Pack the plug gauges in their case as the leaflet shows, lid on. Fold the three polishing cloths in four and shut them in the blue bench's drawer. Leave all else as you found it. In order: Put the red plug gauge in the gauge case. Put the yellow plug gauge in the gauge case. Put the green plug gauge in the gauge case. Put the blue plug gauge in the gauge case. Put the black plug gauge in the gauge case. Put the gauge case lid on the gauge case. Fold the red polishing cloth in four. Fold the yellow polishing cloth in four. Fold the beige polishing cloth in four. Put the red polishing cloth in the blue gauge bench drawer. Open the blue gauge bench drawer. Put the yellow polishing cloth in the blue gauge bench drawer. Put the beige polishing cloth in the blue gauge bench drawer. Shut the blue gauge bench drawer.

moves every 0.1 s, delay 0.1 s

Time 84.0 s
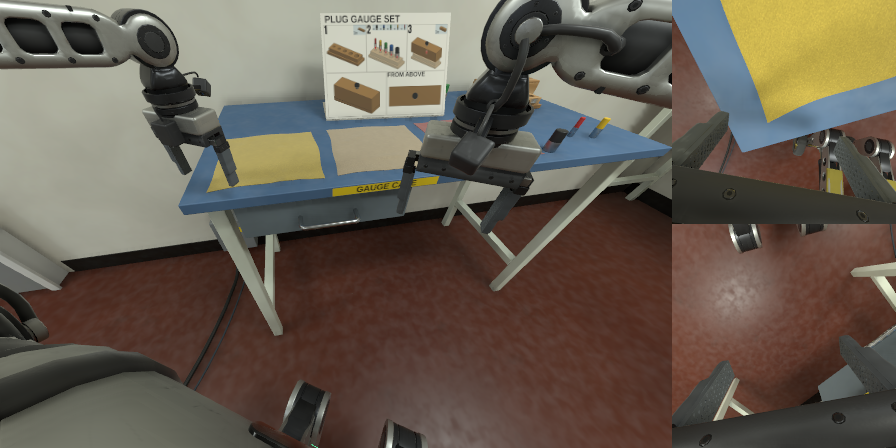C544 R543558315500600500407500535110e601512273 L440564353500600500594500465110e395502297 E520545

hold
R500498500 L500498500
R500494500e500494500 L500494500e500494500
R500488500e500488500 L500488500e500487500
R500483500e500482500 L500483500e500482500
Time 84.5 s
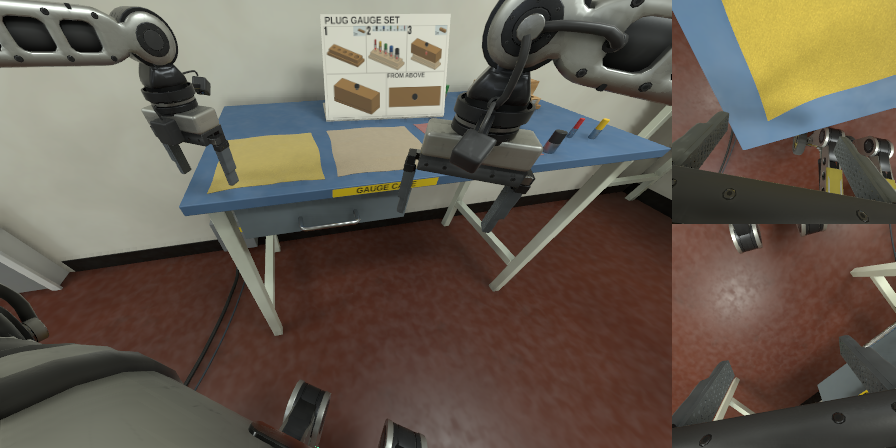C544 R543558315500600500407500536110e601513273 L440563353500600500594500465110e395503297 E520545

R500479500e500479500 L500479500e500480500
R500474500e499477500 L500474500e500478500
R500475500e499478500 L500475500e500478499
R500479500e500480500 L500479500e500479500
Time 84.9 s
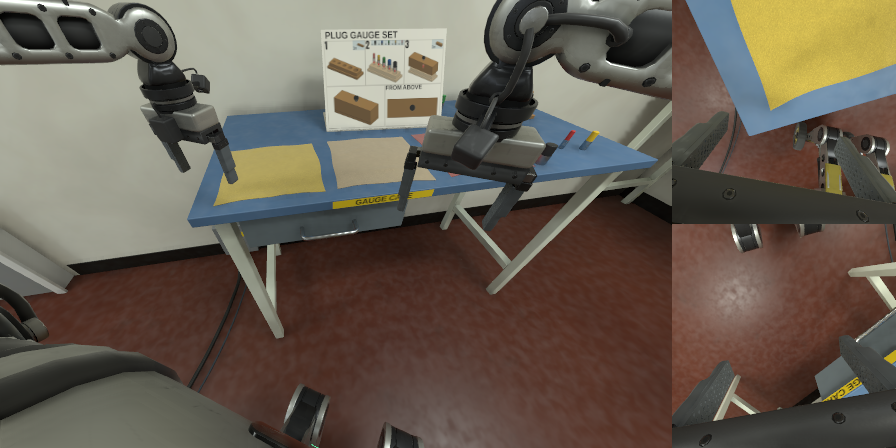C544 R543556315500600500407500536110e601513273 L440562353500600500594500465110e395503297 E520545

R500481500e500480500 L500481500e500480500
R500480500e500480500 L500480500e500480500
R500481500e500480500 L500481500e500480500
R500481500e500480500 L500481500e500480500
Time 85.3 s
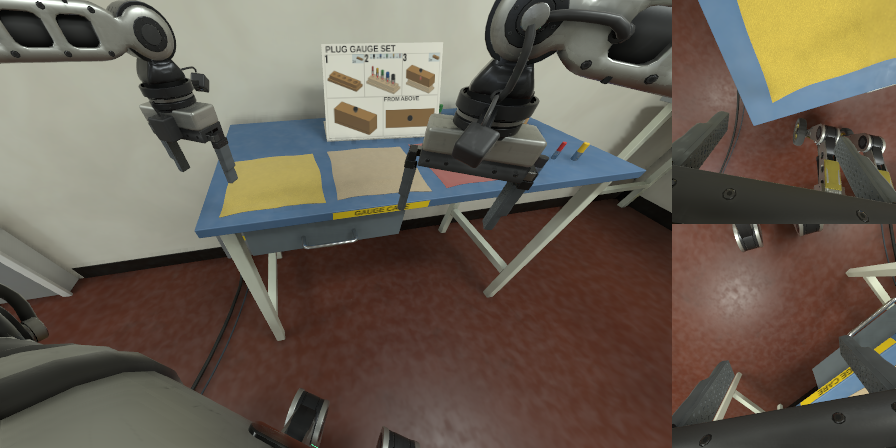C544 R543556315500600500407500535110e601512273 L440562353500600500594500465110e395503296 E520545

R500480500e500480500 L500480500e500480500
R500479500e500480500 L500479500e500480500
R500480500e500480500 L500480500e500480500
R500481500e500481500 L500482500e500480500
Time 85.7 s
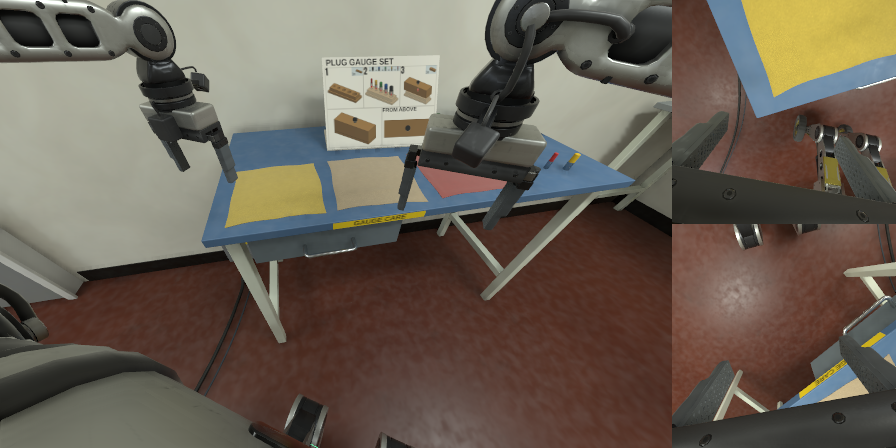C544 R543556315500600500407500536110e601512273 L440562353500600500594500465110e395503296 E520545

R500481500e500481500 L500481500e500480500
R500480500e500480500 L500480500e500480500
R500480500e500480500 L500480500e500480500
R500482500e500481500 L500481500e500481500
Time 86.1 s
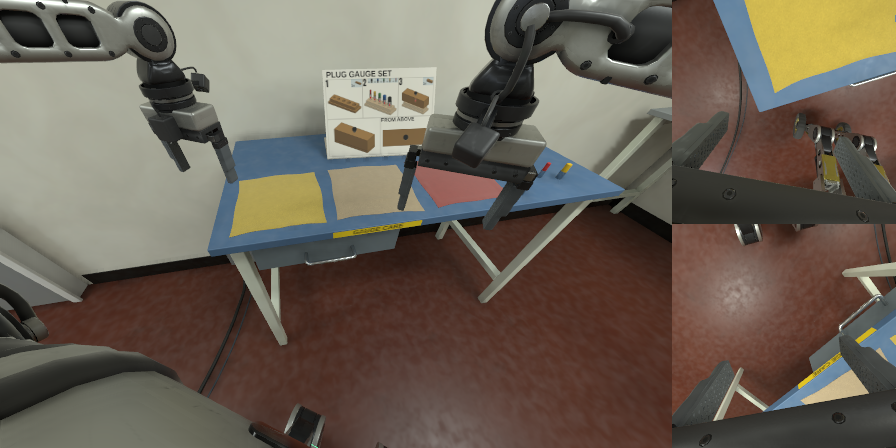C544 R543556315500600500407500535110e601511273 L440562353500600500594500465110e395502296 E520545

R500485500e501483500 L500485500e500483500
R500490500e501487500 L500490500e499486501
hold
hold
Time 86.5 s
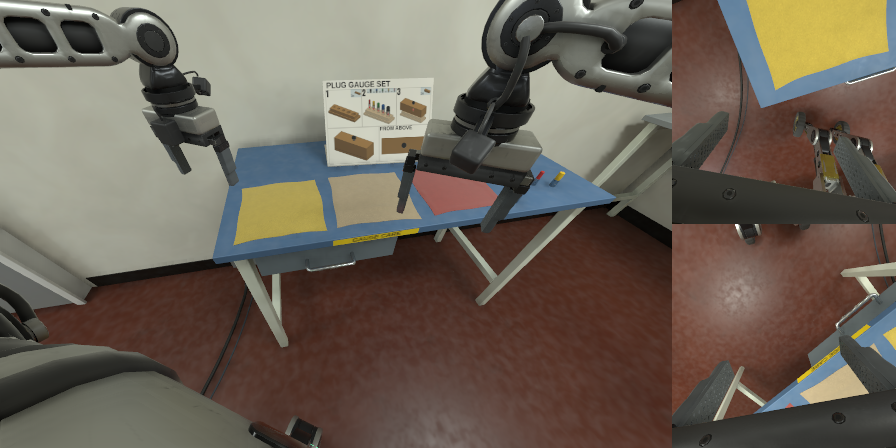C544 R543558315500600500407500535110e601513273 L440564353500600500594500465110e395503297 E520545

hold
hold
hold
E498498
E485482
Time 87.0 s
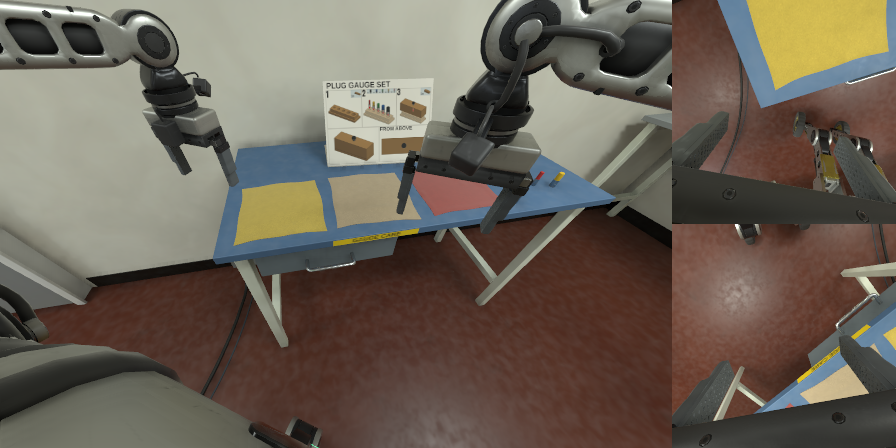C544 R543558315500600500407500536110e601512273 L440564353500600500594500465110e395502297 E520545

E464458
E447438
E447438
E464458
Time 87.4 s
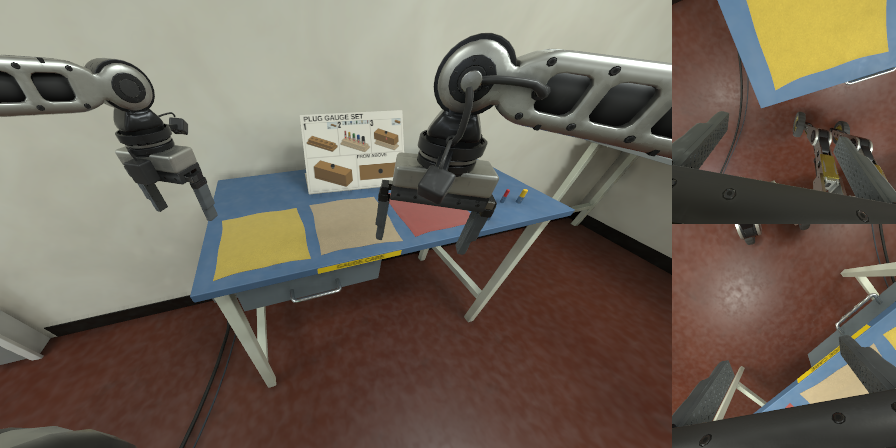C536 R533561318500600500403500524110e596515283 L426566343500600500597500476110e388505282 E513537

hold
hold
hold
hold
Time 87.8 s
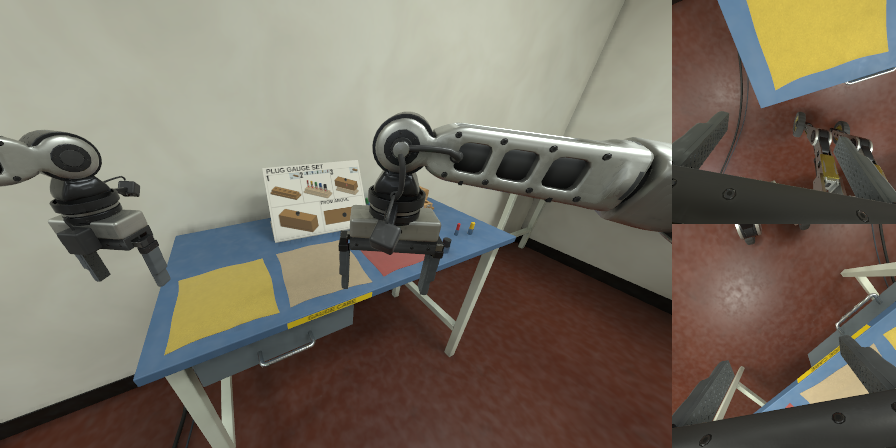C528 R523563320500600500401500512110e589517293 L413569332500600500599500488110e383507266 E506529

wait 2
R506500499
R514500498
R524500496
R531500495
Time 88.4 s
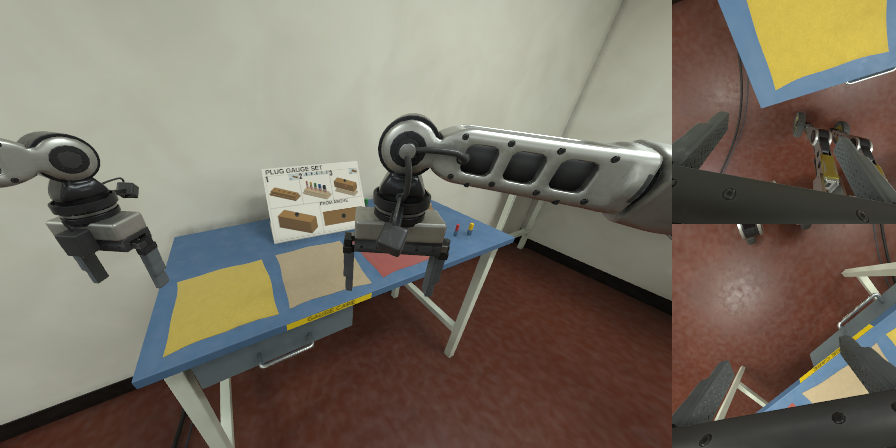C528 R525563320500600500401500512110e592518292 L412569331500600500599500489110e383507266 E506529

R536501494
R539502493
R540502492
R540501492
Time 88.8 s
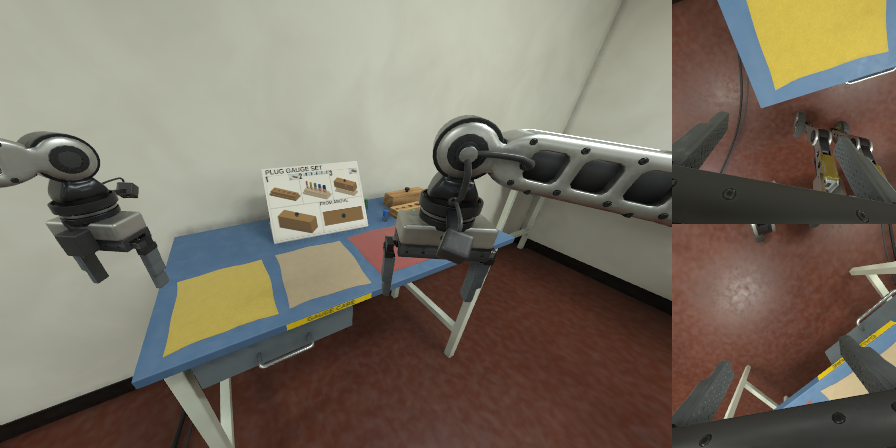C528 R538564317500600500401500512110e604520284 L412569331500600500599500489110e383507266 E506529

R540501494e526503474
R540501495e524502473
R540501494
R540501494
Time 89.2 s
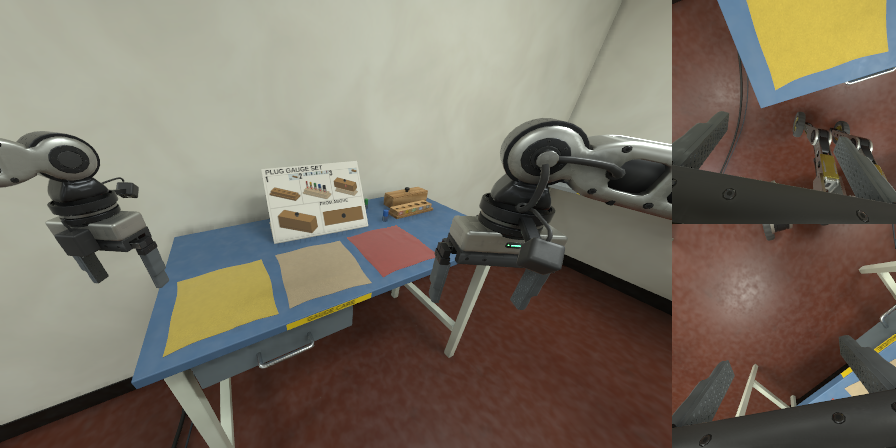C528 R558564313500600500401500512110e617522272 L412569331500600500599500489110e383507266 E506529

R540500494
R541500494
R540501494
R540501494
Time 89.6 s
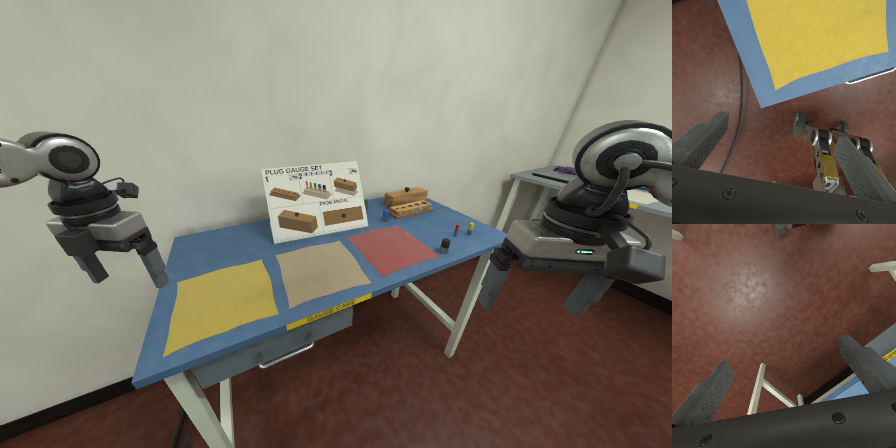C528 R577564310500600500401500511110e625526259 L412569331500600500599500489110e383507266 E506529

R540500494
R539500494
R537501494
R534501494
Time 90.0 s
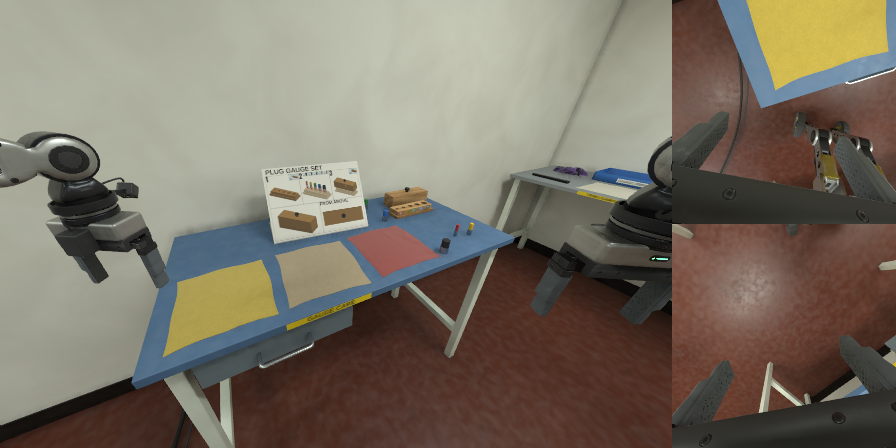C528 R594565307499600500401499511110e630528247 L412569331500600500599500489110e383507266 E506529

R526501495
R518500497
R509500499
hold
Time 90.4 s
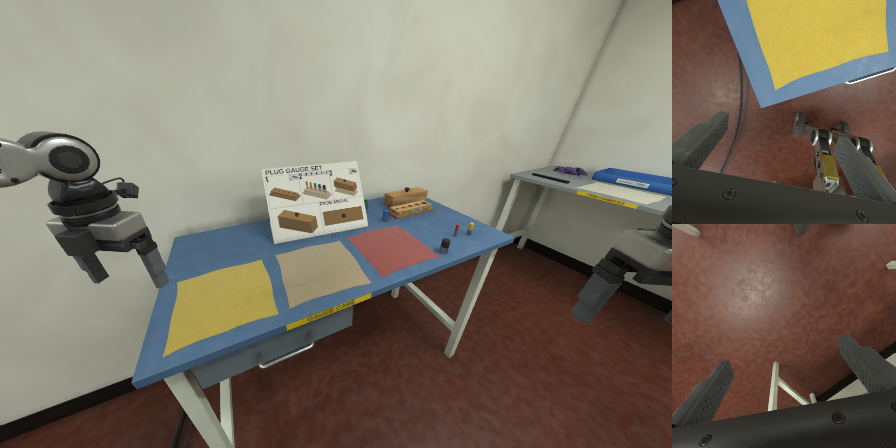C528 R606565305500600500401500511110e631530240 L412569331500600500599500489110e383507266 E506529

hold
hold
R499500500500503500500
R499500501500506500500
R498501501500510500500
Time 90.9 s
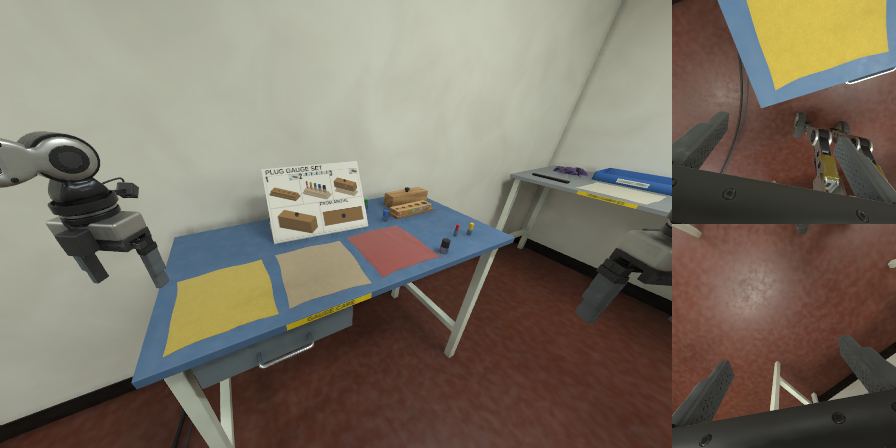C528 R607565305500600500401500513110e631530240 L412569331500600500599500489110e383507266 E506529

R497501502500514500500
R497501502500516500500
R497501502500518500500e499496502
R497501502500518500500
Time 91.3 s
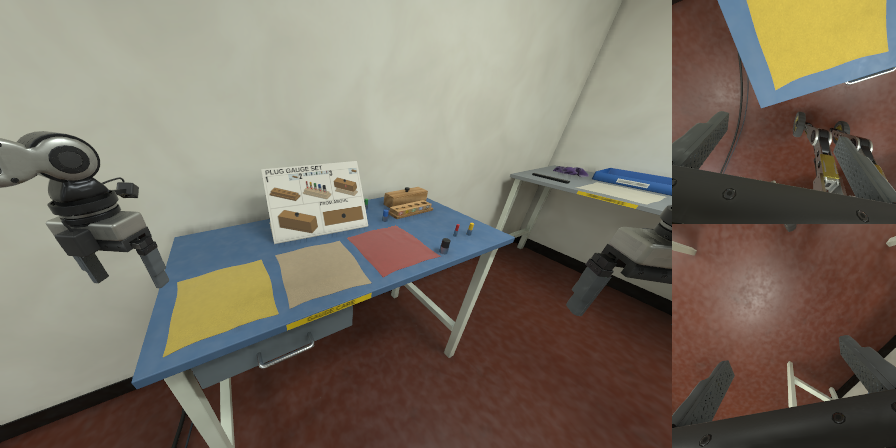C528 R606566306500600500405500533110e631530241 L412569331500600500599500489110e383507266 E506529

R497500502500518500500
R497501501500518500500
R497502502500518500500
R497502502500518500500
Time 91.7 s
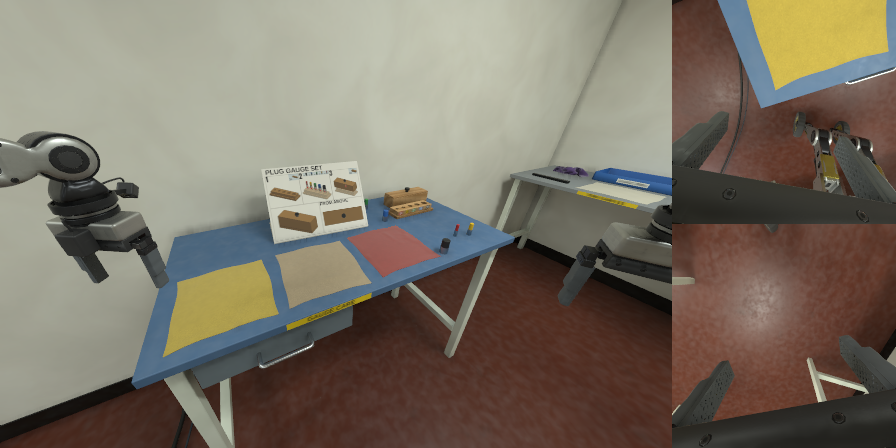C528 R604566307500600500418500558110e631529242 L412569331500600500599500489110e383507266 E506529

R498501502500518500500
R498501502500517500500
R497501503500517500500
R497501503500518500500
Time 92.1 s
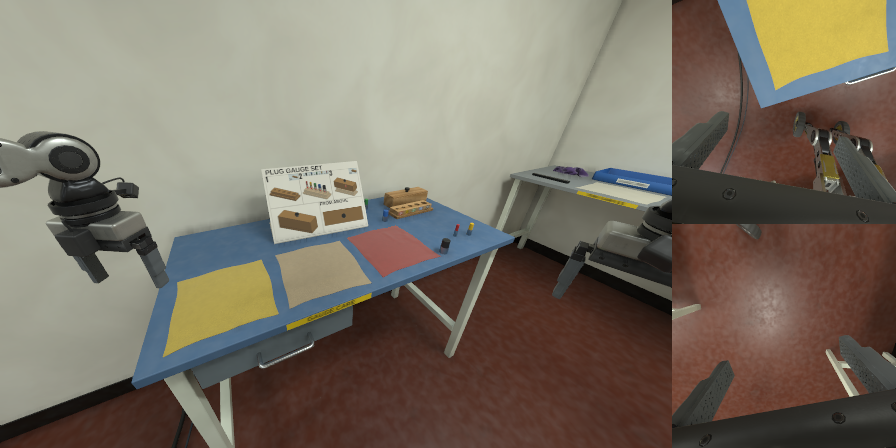C528 R603567308500600500437500578110e631529243 L412569331500600500599500489110e383507266 E506529

R497501502500518500500
R497501502500518500500
R496501502500518500500
R496501502500517500500
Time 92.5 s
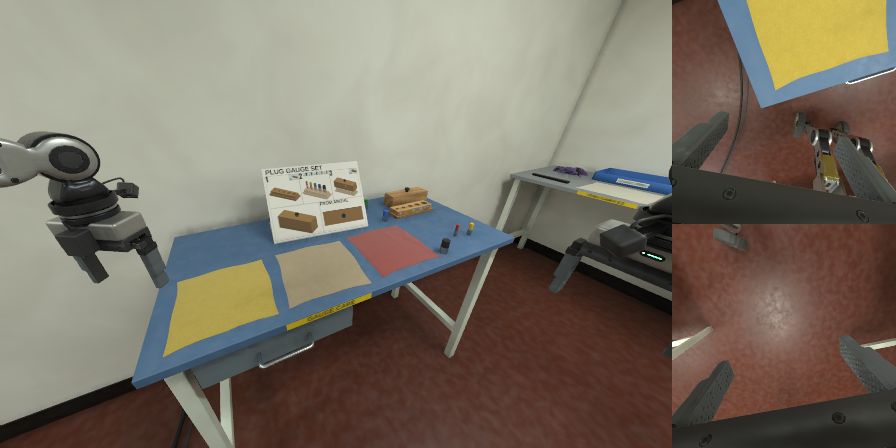C528 R602567309500600500462500592110e630529245 L412569331500600500599500489110e383507266 E506529

R497502502500517500500
R497501502500518500500
R497501503500518500500e499495502
R497501503500518500500
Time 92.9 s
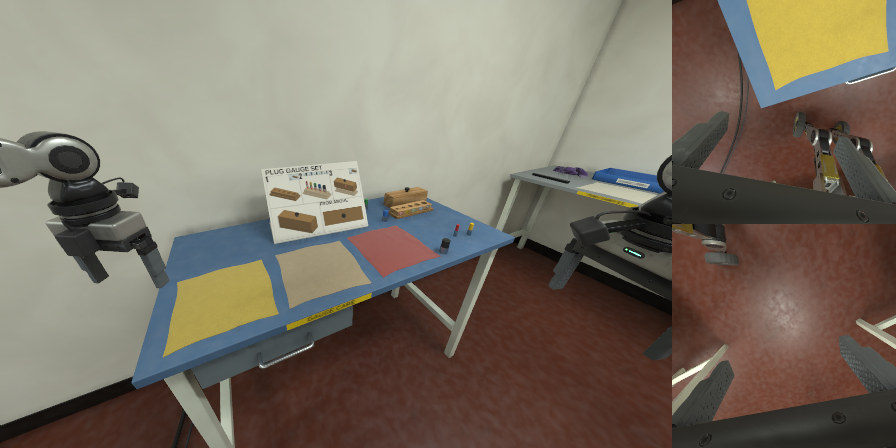C528 R601568310500600500488500599110e630529246 L412569331500600500599500489110e383507266 E506529

R497501502500518500500
R496501502500517500500
R496501502500517499500
R495501502500518499500
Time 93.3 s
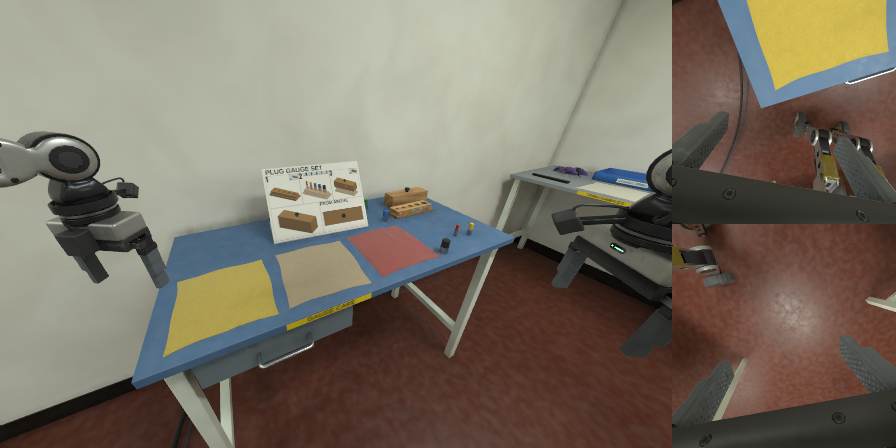C528 R599568311500600499516501599110e630528247 L412569331500600500599500489110e383507266 E506529

R495501502500518500500
R496501502500518500500
R497501502500518500500
R496501503500518500500
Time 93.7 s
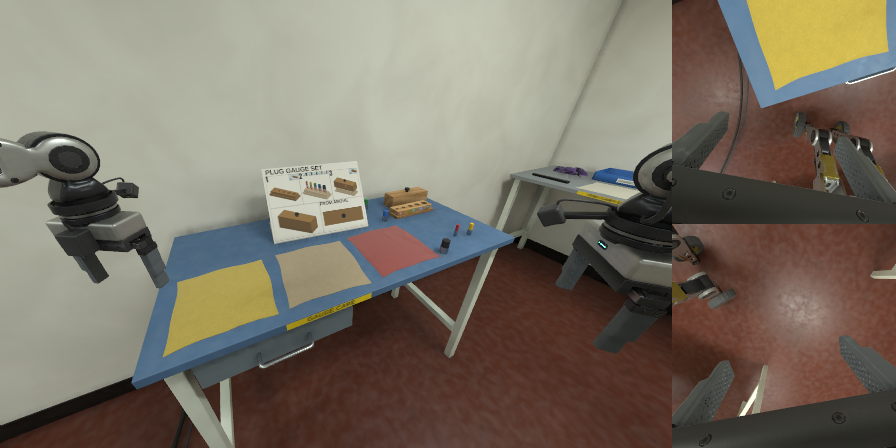C528 R597569312501600499543501590110e629528249 L412569331500600500599500489110e383507266 E506529

R495501503500518500500
R495501503501517500500
R496501502501517500500
R495501502500518500500
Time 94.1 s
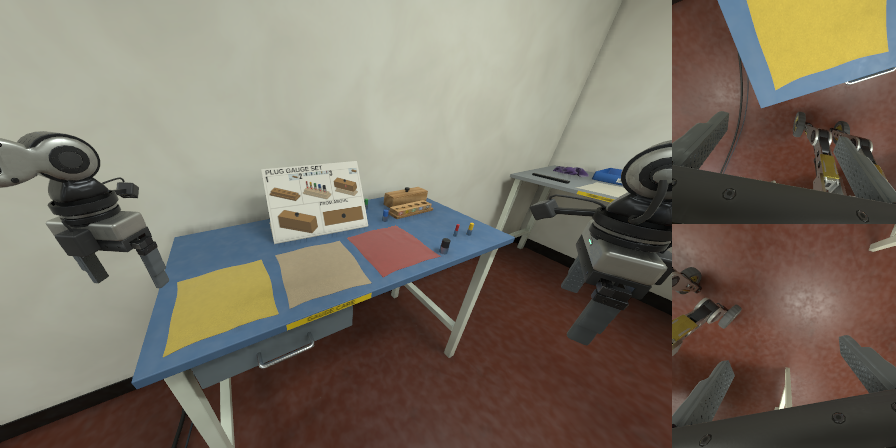C528 R596569313501600499564500577110e629528251 L412569331500600500599500489110e383507266 E506529

R495501503500518500500
R495501503500518500500
R495501502500518500500
R495501502500517500500
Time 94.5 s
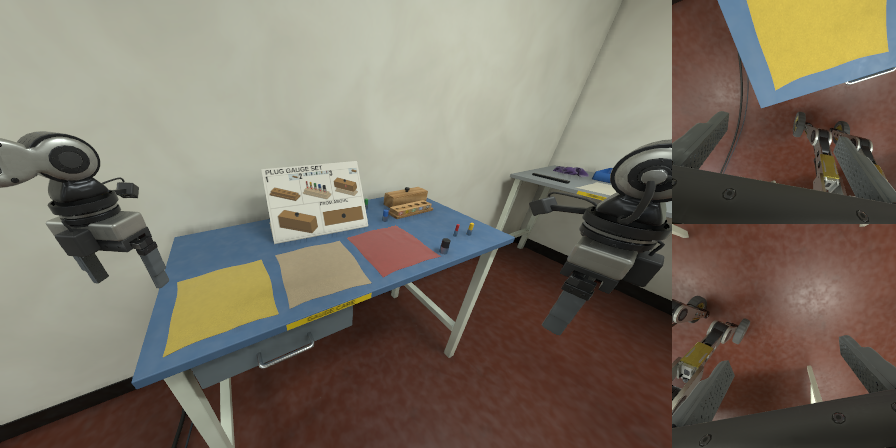C528 R593569314500600500582500557110e628528253 L412569331500600500599500489110e383507266 E506529

R495501502500517500500
R496501502500518500500e498495503
R496501502500518500500
R495500503500518500500
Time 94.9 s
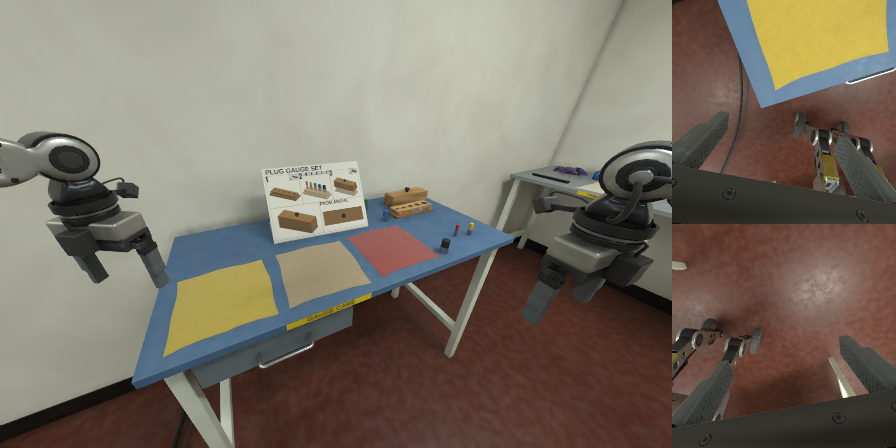C528 R591570315500600499596500529110e627527254 L412569331500600500599500489110e383507266 E506529

R495501502500518500500
R495501502500517500500
R496501503500515500500
R497501502500511500500
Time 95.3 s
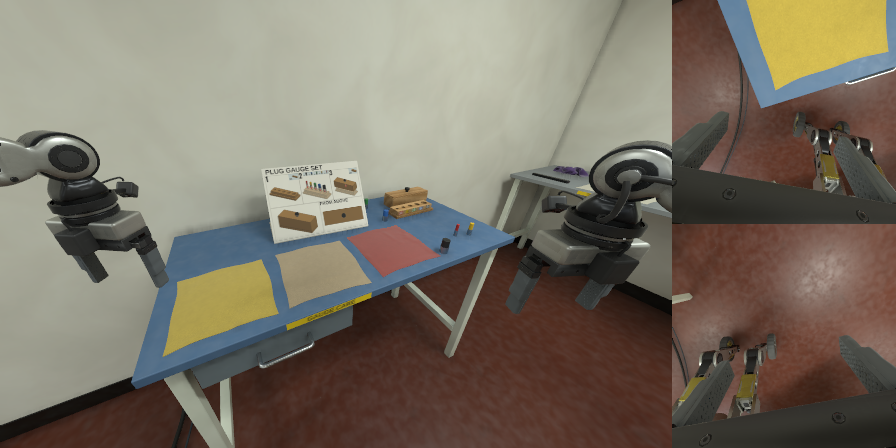C528 R589570316500600499600500502110e626526256 L412569331500600500599500489110e383507266 E506529

R498500501500507500500
R498500501500504500500
hold
R500500500
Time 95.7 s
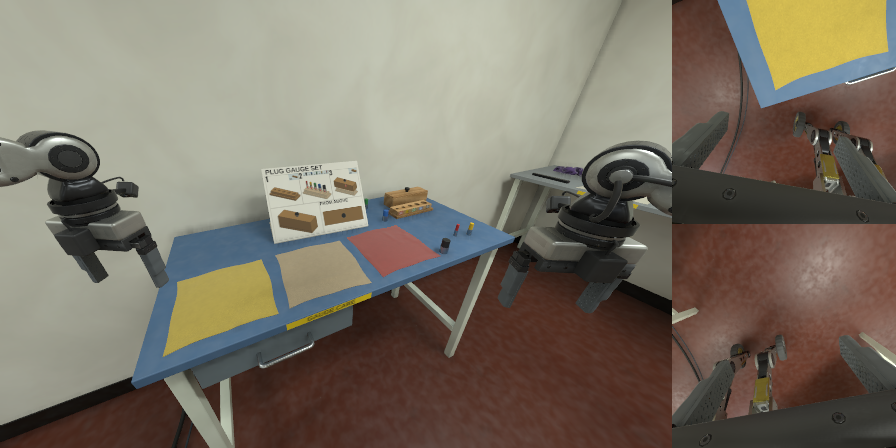C528 R588570317500600499599500489110e626526257 L412569331500600500599500489110e383507266 E506529

hold
hold
B500500493
B500500482
B500500469
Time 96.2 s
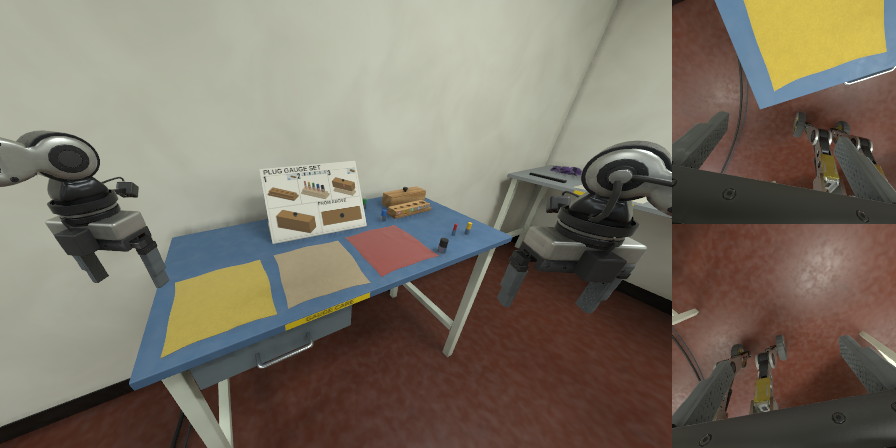C528 R588570317500600499599500489110e626526258 L412569331500600500599500489110e383507265 E506529

R501500499 L501500500 B500500458
R501500499 L501500501 B500500447
B500500439
R501501500 B500500433
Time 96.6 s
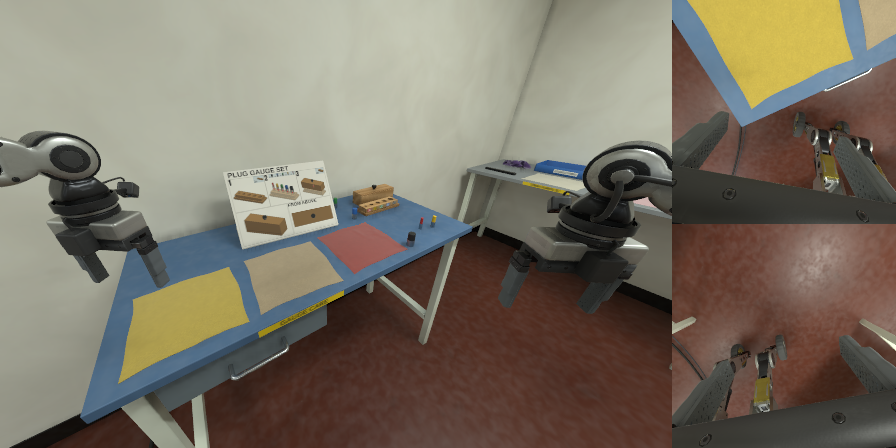C528 R588570316500600499599500489110e625526260 L413569332500600500599500489110e382507263 E506529

L501500500 B500500428
B500500426
B500500426
B500500429
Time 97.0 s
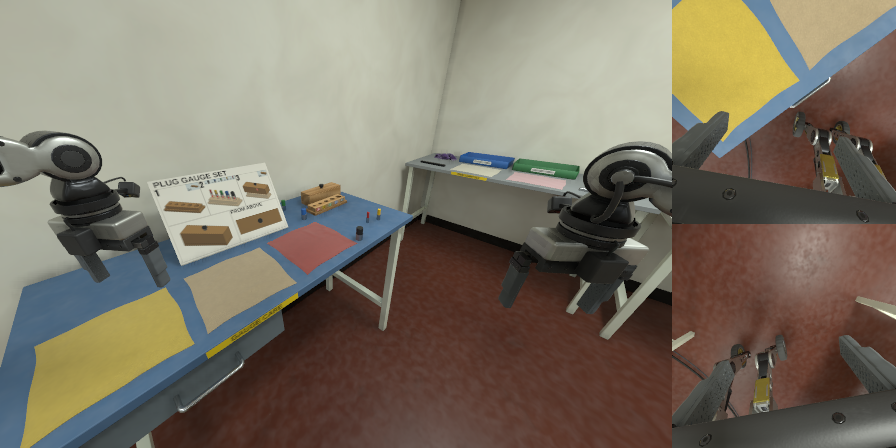C528 R588570316500600499599500489110e625526260 L413569332500600500599500489110e382507263 E506529

B500500434
B500500441
B500500449
B500500459
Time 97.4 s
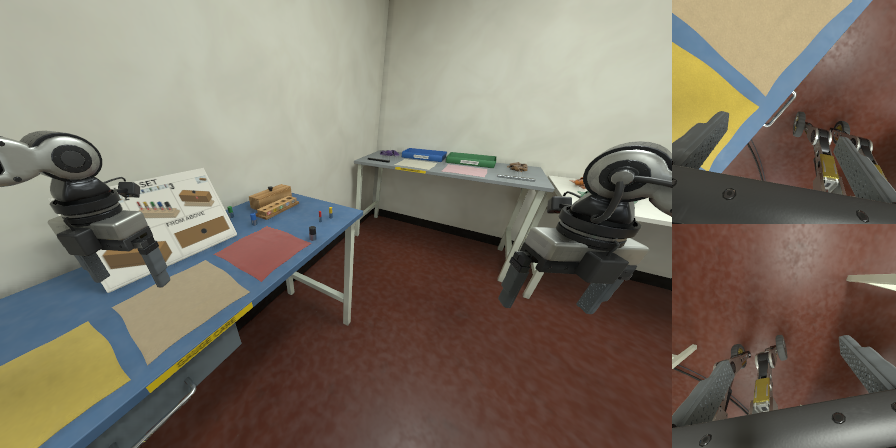C528 R588570316500600499599500489110e625526259 L413569332500600500599500489110e383507264 E506529

B500500471
R499499500 L499500499 B500500484
R498499501 L498500499 B501500495
B506500500
